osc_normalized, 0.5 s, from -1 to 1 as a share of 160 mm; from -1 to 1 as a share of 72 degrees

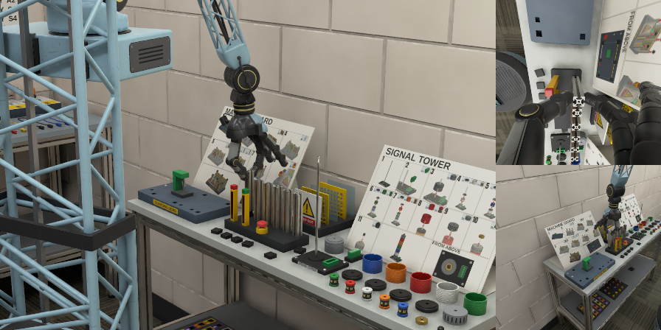R 735 3 162, 9 -4 -100, 93 -36 10, 13, tips 0 -19 175, 30 110 168, 0 17 177, -30 110 168. Camera -1179 -1018 802, 85 45 -28, 47 -88 0

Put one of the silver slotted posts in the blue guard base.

[0.120, 0.245, 0.228, 0.000, 0.000, 0.000, 1.00, 0.000, 0.000, 0.000, 0.000, -0.057, 0.032, 0.000, 0.000, 0.000, 0.000, -0.057, 0.032]
